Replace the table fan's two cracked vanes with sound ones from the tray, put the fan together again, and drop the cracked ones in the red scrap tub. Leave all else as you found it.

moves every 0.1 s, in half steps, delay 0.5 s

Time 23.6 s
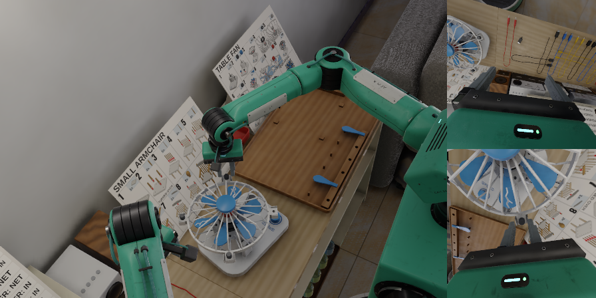C551 R477784463500600500400500497027e558728510 L449727357500600500453500412110e474712277

R502498499500500500494
R502498499500500500473
hold
hold
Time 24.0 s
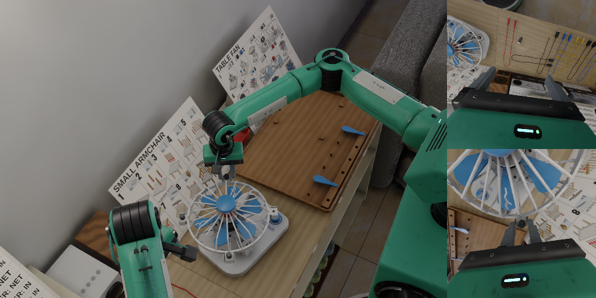C551 R477786463500600500400500497027e558729510 L449727357500600500453500412110e474712277

hold
hold
hold
hold
hold
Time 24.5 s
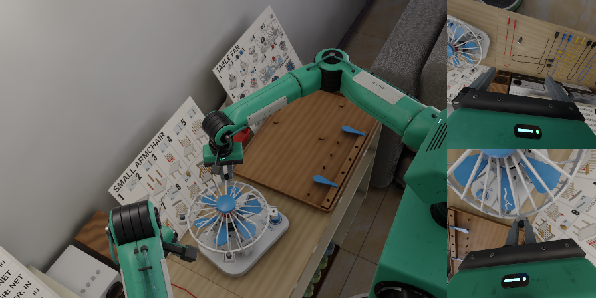C551 R477786463500600500400500497013e558728509 L449727357500600500453500412110e474712277

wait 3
R502496499
R502494499
R502492499
R504488500
R504484500
R503480501
R503476501
R503474498
R503478498
R503482501
R501480502
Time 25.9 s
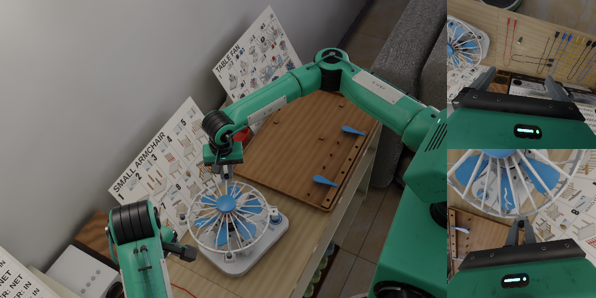C551 R477784463500600500400500497013e558728509 L449727357500600500453500412110e474712276

R503478501
R504480500
R503488501
R503494501
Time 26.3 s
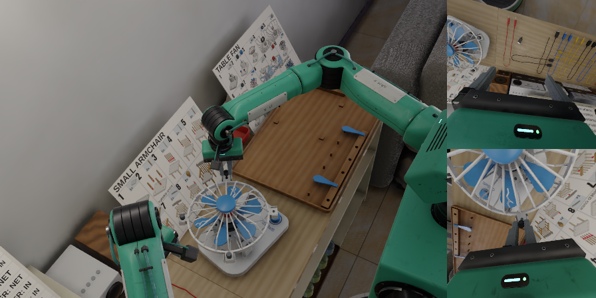C551 R477779463500600500400500497013e558726509 L449727357500600500453500412110e474712276

R503498501
hold
R504498502
R508498509500502500500
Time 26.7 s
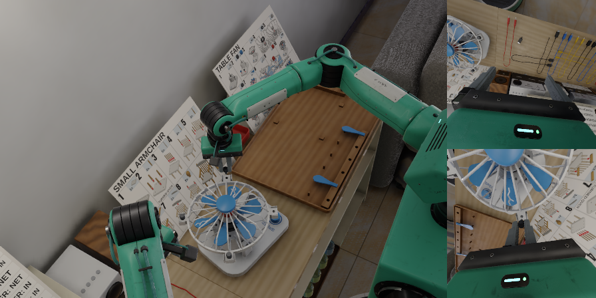C551 R477776463500600500400500497013e558724509 L449727357500600500453500412110e474712277

R514498520
R524496535500504500500e527494519
R532492548500506500500
R544490565500506500500
R553492578500508500500
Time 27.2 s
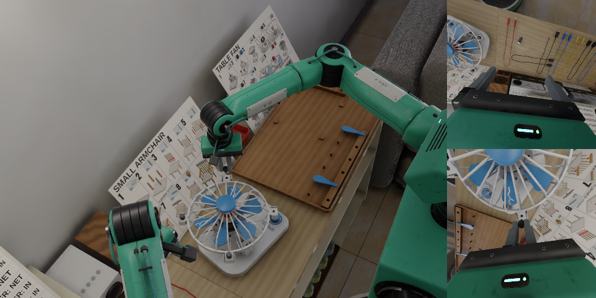C551 R477776463500600500400500497013e559724510 L449727357500600500453500412110e474712277

R559496584500508500500
R559500584500508500500
R557506580500510500500
R559510579500510500500
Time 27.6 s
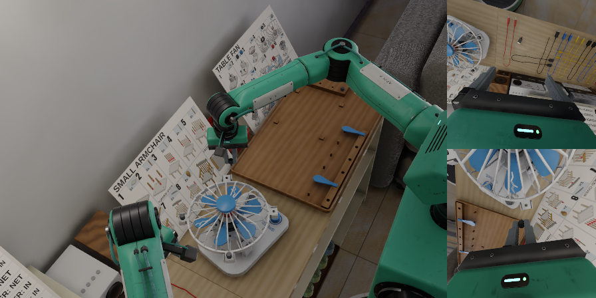C551 R483775473500600500400500501013e567723515 L449727357500600500453500412110e474712277

R562514580499510498500
R563518579500508500500e573508523
R563520579500508500500
R565520578500510500500
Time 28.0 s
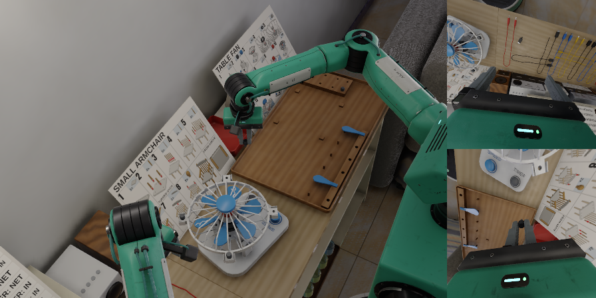C551 R495775491499600500400499507013e583724524 L449727357500600500453500412110e474713277

R564522576502510499500
R564520576502510499500
R564520576500510500500
R564520576500508500500
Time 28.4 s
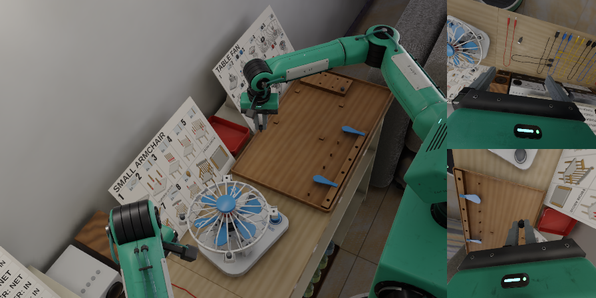C551 R506778506499600500401499513013e595726528 L449727357500600500453500412110e474712277

R564520576500508500500
R564520576500510500500
R562520577502510499500
R564518576502510499500
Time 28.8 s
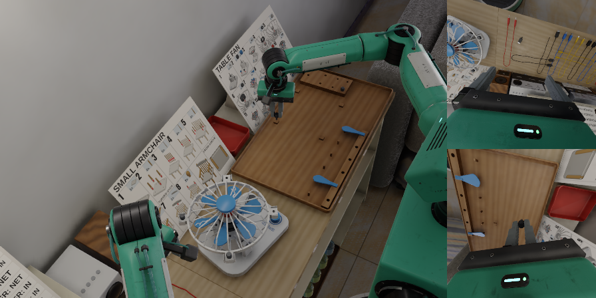C551 R521784524500600500402500521013e615729531 L449727357500600500453500412110e474712276

R564518576500510500500
R564518576500510500500
R563518574502508499500
R563518574503508501500
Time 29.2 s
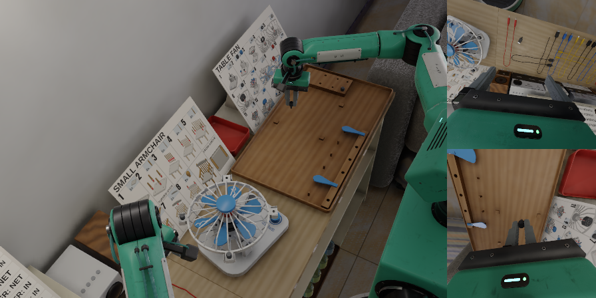C551 R535788541500600500404500527013e628730531 L449727357500600500453500412110e474712277

R563518574501510502500
R564518576500510500500
R564518576502510499500
R561518575502508499500e507498501
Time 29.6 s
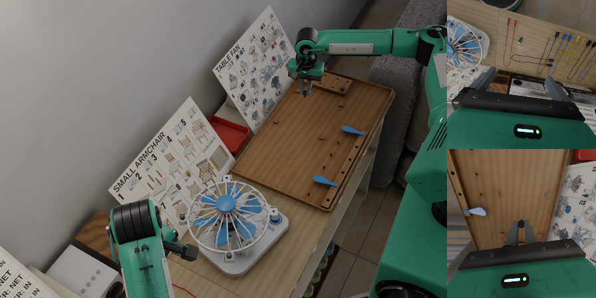C551 R546792555500600500406500533013e635731530 L449727357500600500453500412110e474712277

R561520575500508500500
R559520575501510502500
R553532564502508499500
R540546551502506499500
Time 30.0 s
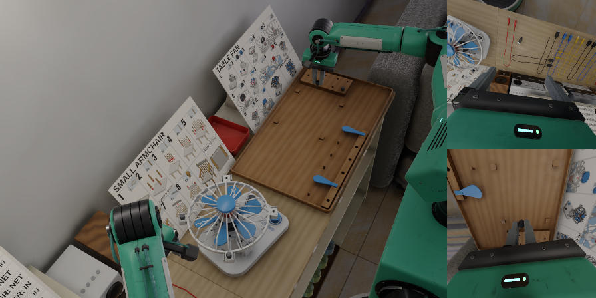C551 R561797574500600500409500541013e643732529 L449727357500600500453500412110e474712277

R524556530
R511556515
R504542507
R504526502
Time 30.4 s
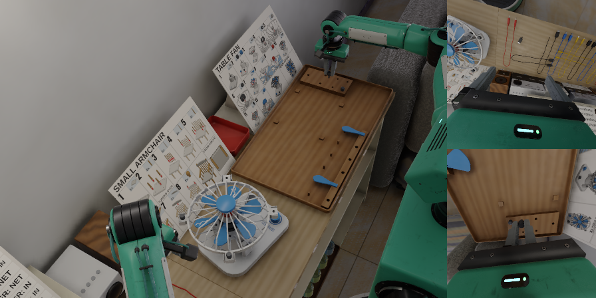C551 R574803590500600500411500546013e643733529 L449727357500600500453500412110e474712277

R502512499
hold
hold
hold
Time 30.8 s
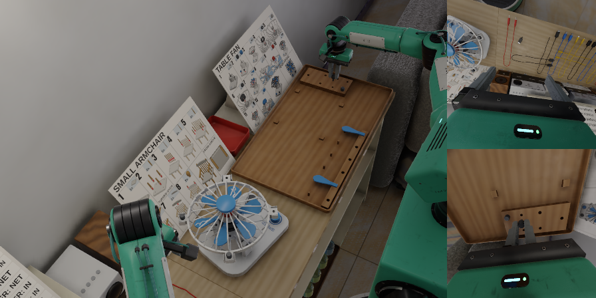C551 R577815595500600500412500547013e640736529 L449727357500600500453500412110e474712277

hold
R501496497
R499496494
hold
R500496496
hold
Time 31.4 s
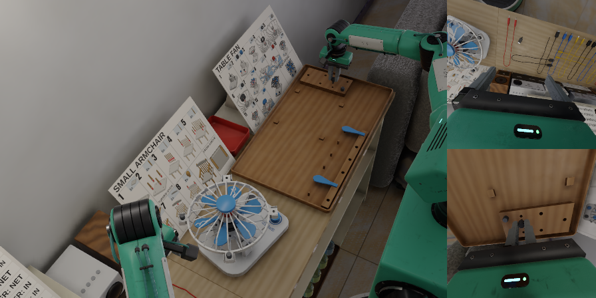C551 R577816595500600500412500547013e639737529 L449727357500600500453500412110e474712277

R501496497
hold
R501498497
R501502497
R501506497
R501508497
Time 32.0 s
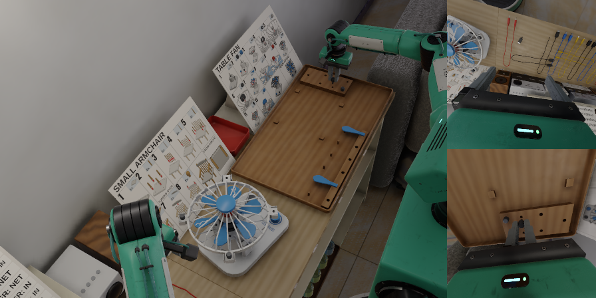C551 R577816595500600500412500547013e639737529 L449727357500600500453500412110e474712277

R502512496
R503516498
R502518499
R501516497
R501514497
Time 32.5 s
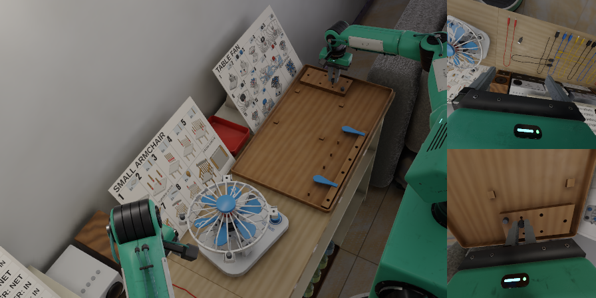C551 R577818595500600500412500547013e639737529 L449727357500600500453500412110e474712277

R501512497
R501508497
R501504497
hold
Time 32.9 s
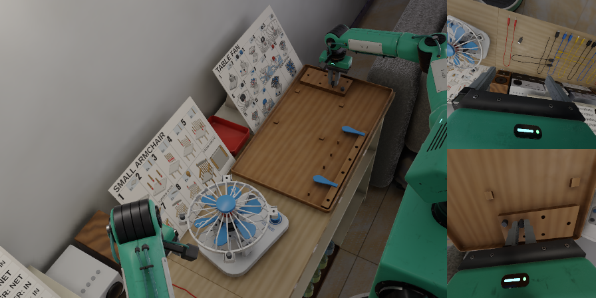C551 R577822595500600500412500547013e638738529 L449727357500600500453500412110e474712277

hold
R502498499
hold
R501498497500500500515
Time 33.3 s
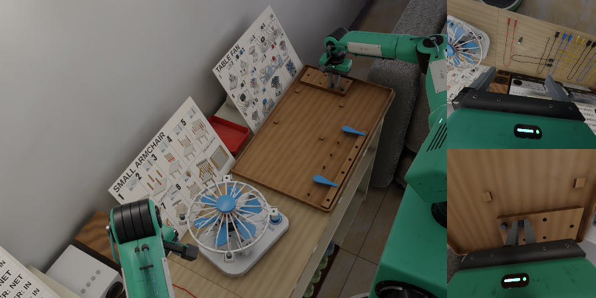C551 R577824594500600500412500547013e637739530 L449727357500600500453500412110e474712277

R501496497500500500514
hold
hold
hold
hold
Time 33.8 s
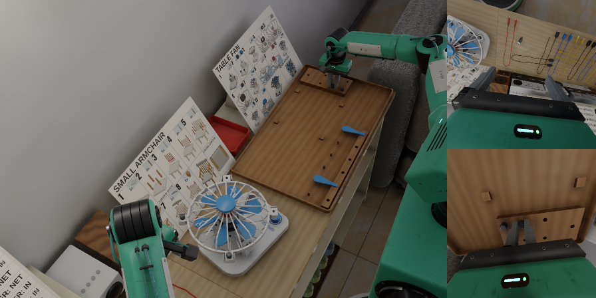C551 R577825595500600500412500547015e637739529 L449727357500600500453500412110e474712277

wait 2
R501486497
R501474497
R501456497
R499442494e509478500
R494432481500498500500
R485432462500496500500
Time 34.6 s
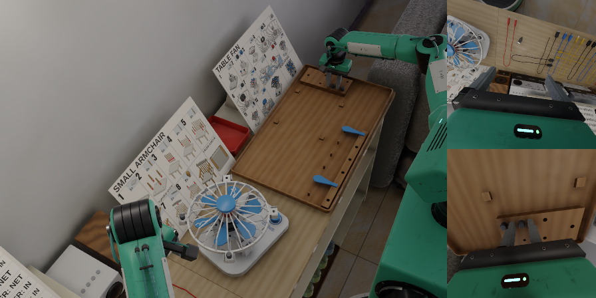C551 R577824595500600500412500547027e638739529 L449727357500600500453500412110e474712277

R474444439500494500500
R463456420500492500500
R457462409500492500500
R458464406498492501500
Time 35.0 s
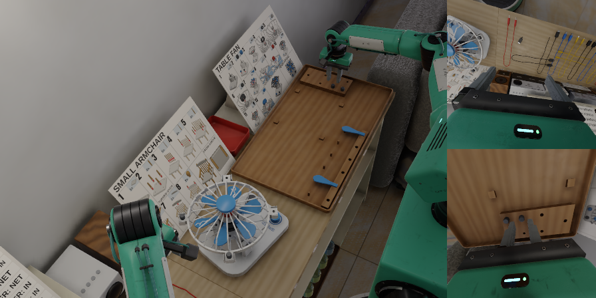C551 R576813593500600500412500547027e641735529 L449727357500600500453500412110e474712277

R458464406498492501500
R461464407500492500500
R459466408500492500500
R459464408498492501500
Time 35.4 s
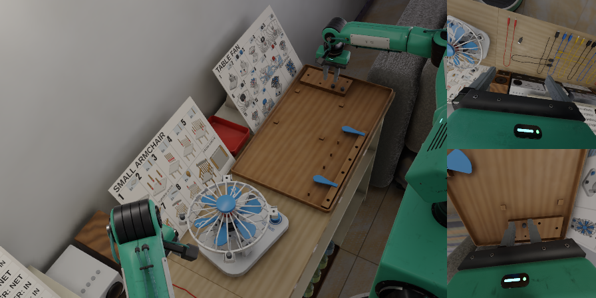C551 R570804580500600501410500543027e646733528 L449727357500600500453500412110e474712277

R458464406497492499500
R459466408497490499500e474492508 Le499500503
R460466410500490500500
R461466412500492500500
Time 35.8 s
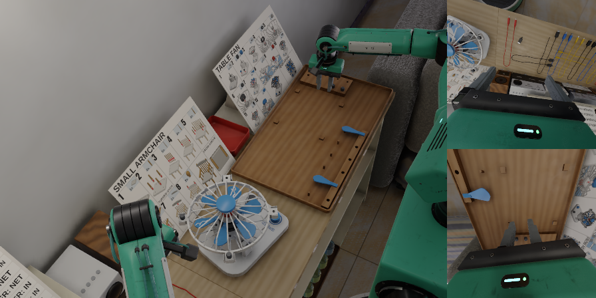C551 R561796559500600501407499537027e649732527 L449727357500600500453500412110e474712277

R459466408498492501500
R457466409498492501500
R459466408500492500500e446488510 Le499498503
R459464408499492498500
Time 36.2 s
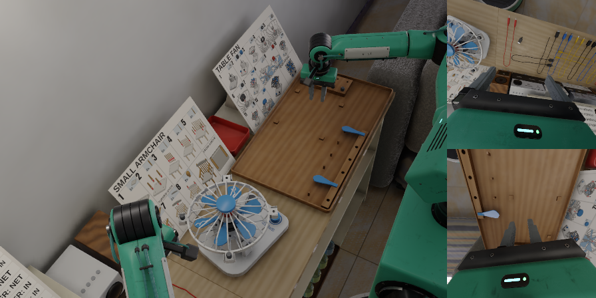C551 R552789540500600501405499531027e645730528 L449727357500600500453500412110e474712277

R459462408500492500500
R459464408498492501500
R459466408498492501500
R457466409500490500500e419480500
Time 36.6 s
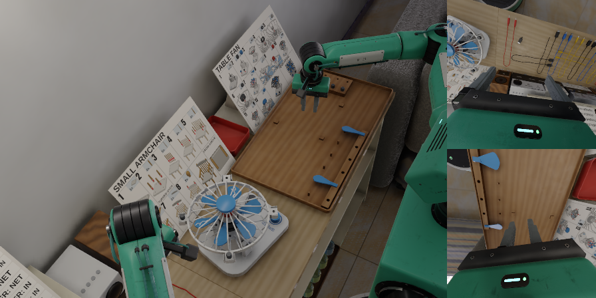C551 R543782521500600501403499525027e636729530 L449727357500600500453500412110e474712277

R457466409500490500500
R457464409500492500500
R460466410498492501500
R460466410498492501500
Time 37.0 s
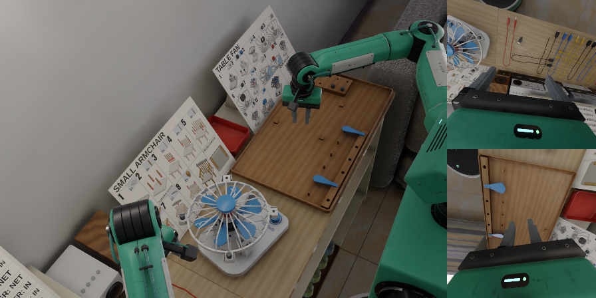C551 R534775502500600500402499519027e622727531 L449727357500600500453500412110e474712277

R461468412500492500500e411474477
R461470412500492500500
R459472413498492501500
R455478413498492501500
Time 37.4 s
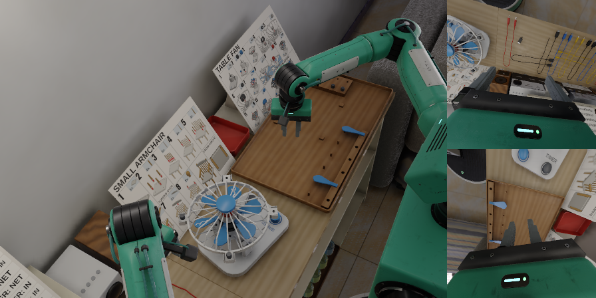C551 R525768483500600501401500513027e604722530 L449727357500600500453500412110e474712277

R455486413
R453490409500496500500e410482450
R452496408500496500500
R450500409500496500500
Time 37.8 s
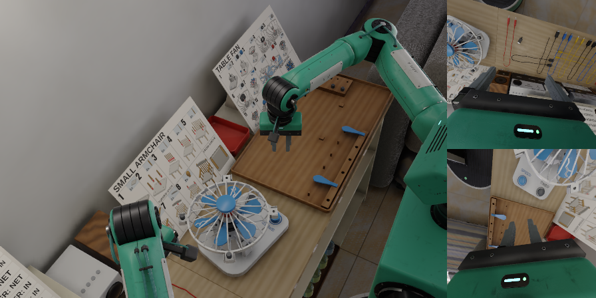C551 R516762464500600500400500507027e586717524 L449727357500600500453500412110e474712277

R452502412498496501500
R452502412499496503500
R452500412
R451498410498496501500
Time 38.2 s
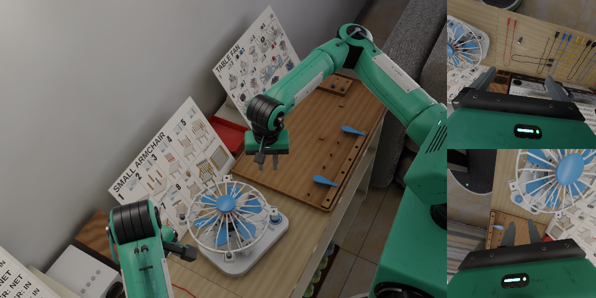C551 R505760445500600500400500503027e566714514 L449727357500600500453500412110e474712277

R451498410498496501500
R451500410500496500500e437492418
R453502414501496502500 Le496504505
R457508421499496503500
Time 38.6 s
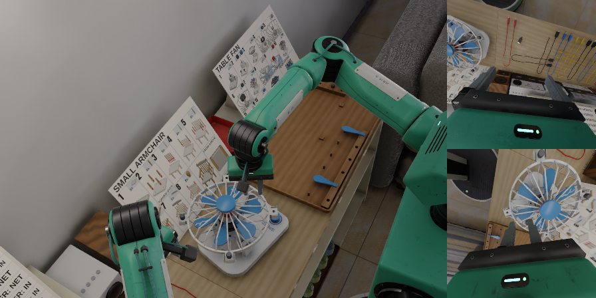C551 R494760426500600501400500501027e550713500 L449727357500600500453500412110e474712277

R469532442
R481552467
R493562488
R499560498
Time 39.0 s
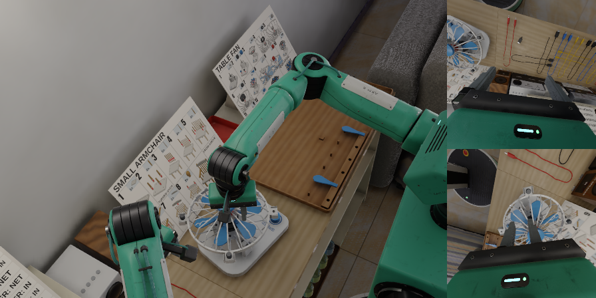C551 R485760409501600500400501498027e539712487 L449727357500600500453500412110e474712277

R503546501
R504530500
R504514500
hold
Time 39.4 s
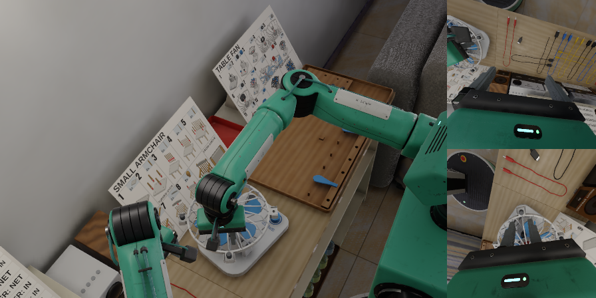C551 R478769397500600500400500497027e532715475 L449727357500600500453500412110e474713277

hold
hold
hold
hold
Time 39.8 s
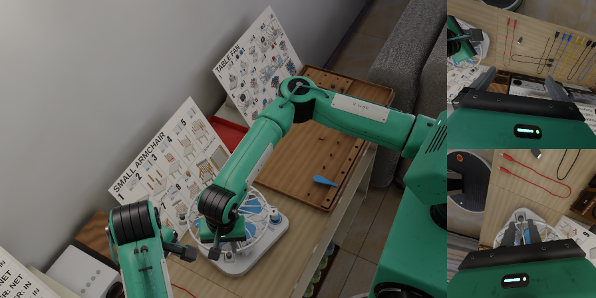C551 R478778397500600500400500497027e531721474 L449727357500600500453500412110e474713277

R505498504
hold
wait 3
R503502501
R503508501
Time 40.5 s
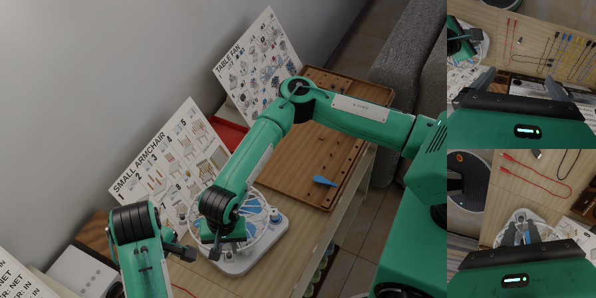C551 R478778398500600500400500497027e531721475 L449727357500600500453500412110e474713277

R504514502
R505520501
R504524502
R503524501
R503516501
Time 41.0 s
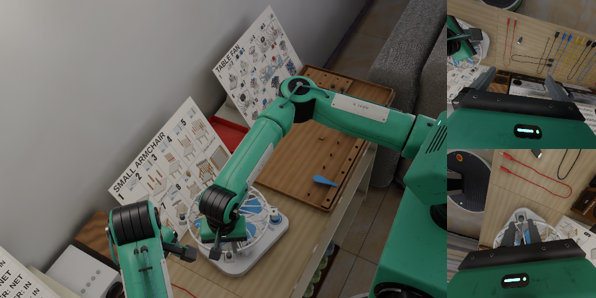C551 R478779398500600500400500497027e531721475 L449727357500600500453500412110e474713277

R503510501
R503504501
hold
hold
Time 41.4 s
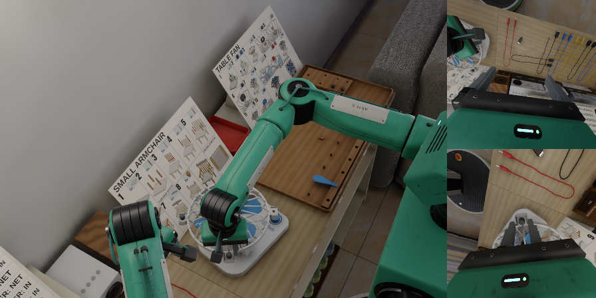C551 R479783398500600500400500497027e531724475 L449727357500600500453500412110e474713277

R503498501500500500494
R503500501500500500473
hold
hold
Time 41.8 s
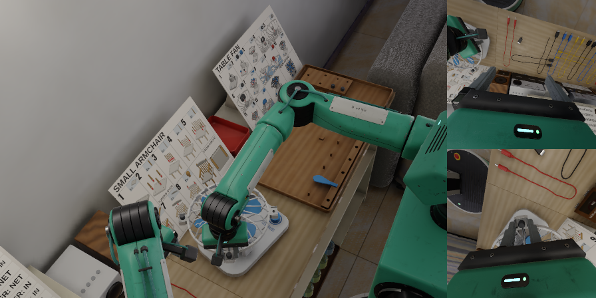C551 R479786398500600500400500497027e531725475 L449727357500600500453500412110e474713277

hold
hold
hold
hold
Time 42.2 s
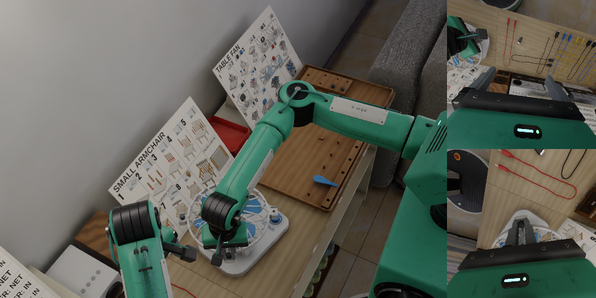C551 R479786398500600500400500497013e531725475 L449727357500600500453500412110e474713277

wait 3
R503498501
hold
R503494501
R503492501
R503488501
R503484501
R503480501
R504478500
R504476500
R504478500
R503478501
R501478502
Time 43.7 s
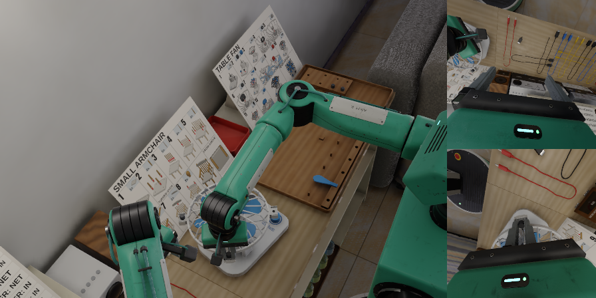C551 R479785398500600500400500497013e531725475 L449727357500600500453500412110e474713277

R501478502
R503480501
hold
hold
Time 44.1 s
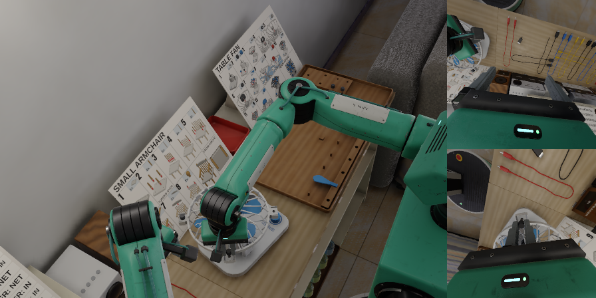C551 R479779398500600500400500497013e531722475 L449727357500600500453500412110e474713277

R503498501
hold
R503496501
R505488501
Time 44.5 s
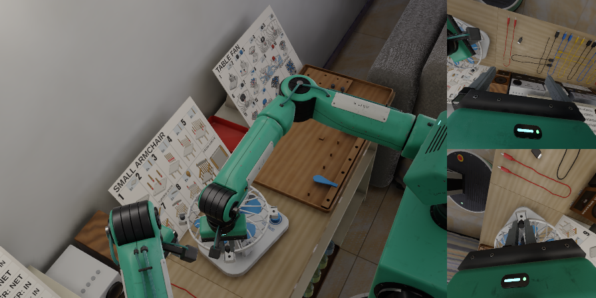C551 R479776398500600500400500497013e531720475 L449727357500600500453500412110e474713277

R507476501
R510458501
R515444503
R522434510
R531434522
R540452542
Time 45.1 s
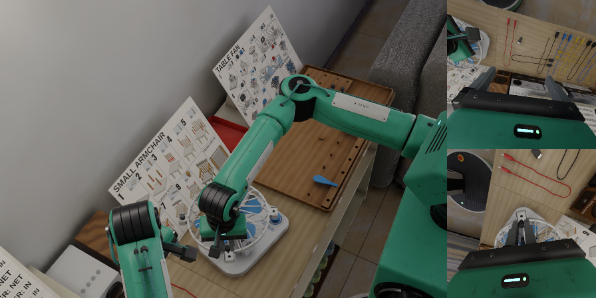C551 R479774398500600500400500497013e531719475 L449727357500600500453500412110e474713277

R548474565500502500500
R556492578500504500500
R559500584499504498500e557500576
R560502585501504497500
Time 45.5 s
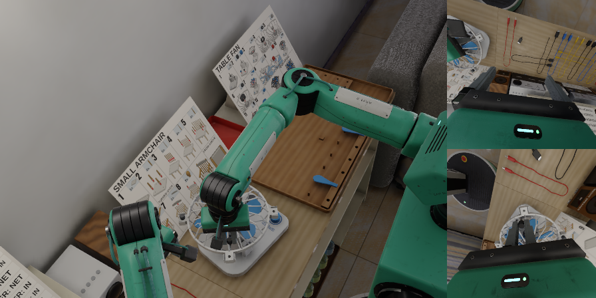C551 R482763399499600500400499497013e534712478 L449727357500600500453500412110e474713277

R558502586502504499500
R557502585500504500500
R558502586
R559502588500504500500
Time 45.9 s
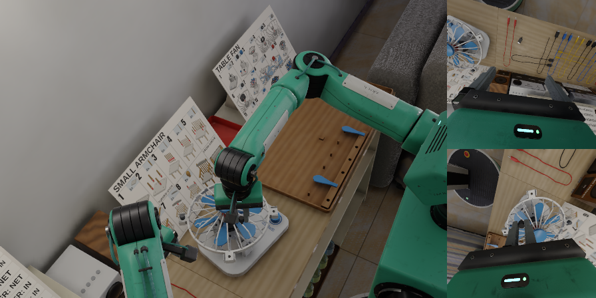C551 R492758413499600500400499499013e544711493 L449727357500600500453500412110e474713277

R559502588502504499500
R558502586501504497500
R556502586e590510550
R554506587500504500500
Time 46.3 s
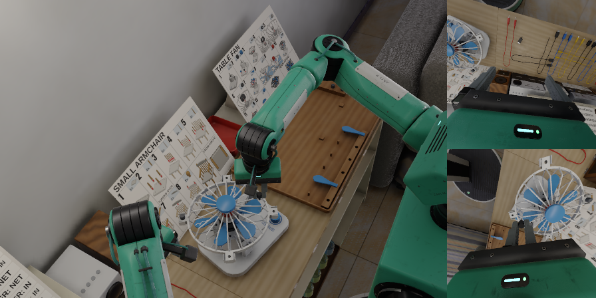C551 R504759431499600500400499502013e560713509 L449727357500600500453500412110e474713277

R551510586500506500500
R549516585502506499500
R547520586502508499500
R545522587502508499500e593518523
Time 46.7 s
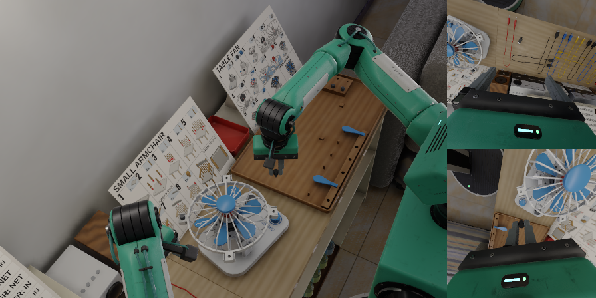C551 R516759449500600500400500504013e579715521 L449727357500600500453500412110e474713277

R547524586500508500500
R548524588500508500500
R548526588500508500500
R546524589502508499500
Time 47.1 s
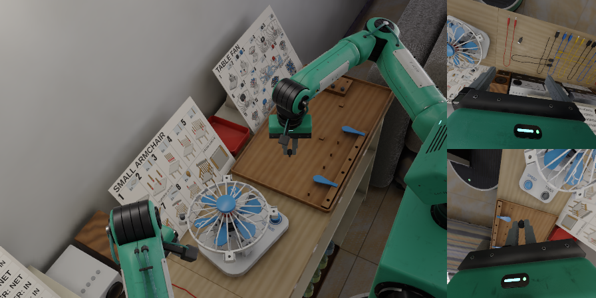C551 R526762468500600500400500508013e599720528 L449727357500600500453500412110e474713277

R545526587502508499500e580512498
R545526587500508500500
R545526587501508502500
R545524587503508501500
